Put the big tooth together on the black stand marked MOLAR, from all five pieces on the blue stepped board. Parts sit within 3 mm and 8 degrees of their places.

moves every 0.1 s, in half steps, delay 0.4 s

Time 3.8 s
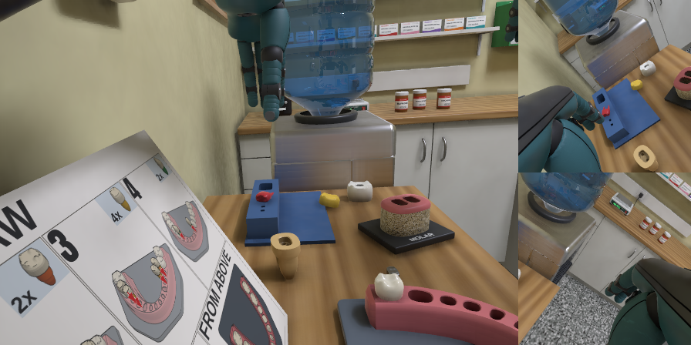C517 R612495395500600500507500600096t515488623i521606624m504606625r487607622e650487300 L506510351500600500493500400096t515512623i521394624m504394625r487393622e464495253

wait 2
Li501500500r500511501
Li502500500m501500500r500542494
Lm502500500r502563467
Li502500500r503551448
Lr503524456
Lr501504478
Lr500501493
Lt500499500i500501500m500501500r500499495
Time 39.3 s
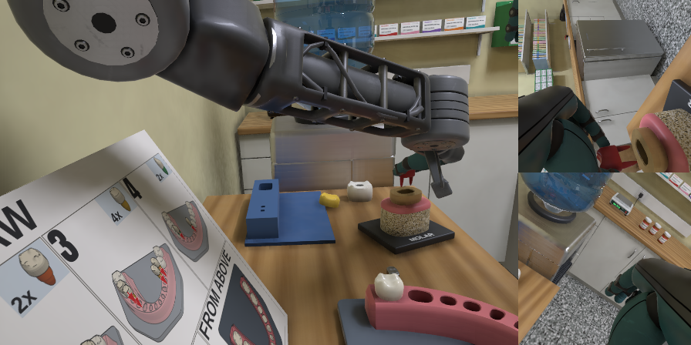C517 R612495395500600500507500600096t515488623i521606624m504606625r487607622e650487300 L565548396475557578405501468014t515473624i515433626m506455564r490458557e480485314

L500510498
L500512500
L500512500
L500512500
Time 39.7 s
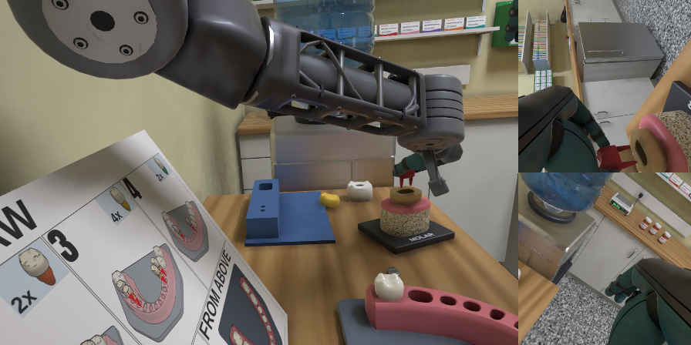C517 R612495395500600500507500600096t515488623i521606624m504606625r487607622e650487300 L565549397476559577405502469014t515473624i515433626m506455564r490458557e479484315

L500510500
L500510500
L500510500
L502510500
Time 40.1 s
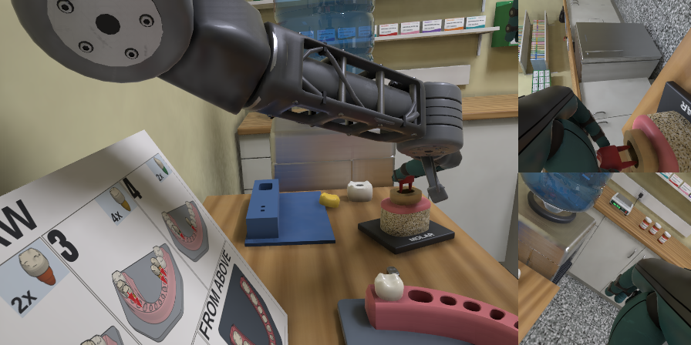C517 R612495395500600500507500600096t515488623i521606624m504606625r487607622e650487300 L565551397476559577405502469014t515473624i515433626m506455564r490458557e480485314

L502508500
L500506500
L498506500
Lt502494498
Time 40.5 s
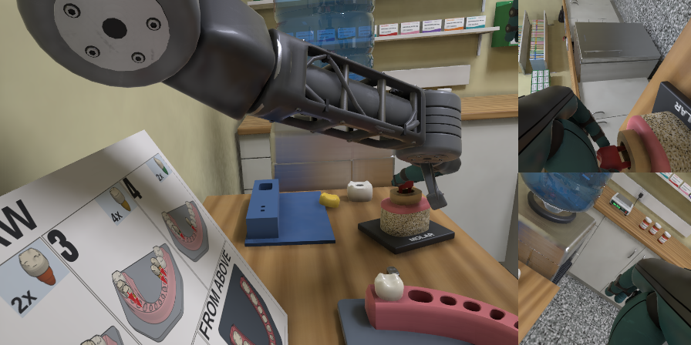C517 R612495395500600500507500600096t515488623i521606624m504606625r487607622e650487300 L565553397476559577405502469014t515473624i515433626m506455564r490458557e482486314

L500504500
hold
L500502500
hold
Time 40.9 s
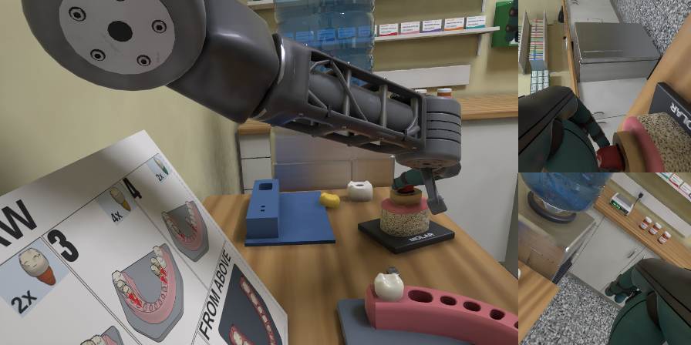C517 R612495395500600500507500600096t515488623i521606624m504606625r487607622e650487300 L565555397476559577405502469014t515473624i515433626m506455564r490458557e482486313

hold
hold
L500502500
L500504500t499494499
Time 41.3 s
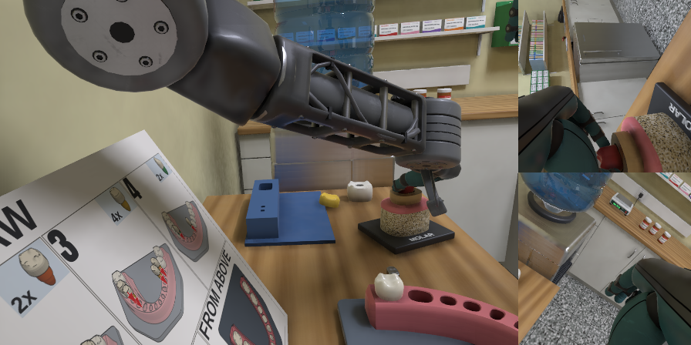C517 R612495395500600500507500600096t515488623i521606624m504606625r487607622e650487300 L565555397476559577405502469014t516473624i515433626m506455564r490458557e482486313

hold
L500504498
hold
L500504500
L500504500
hold
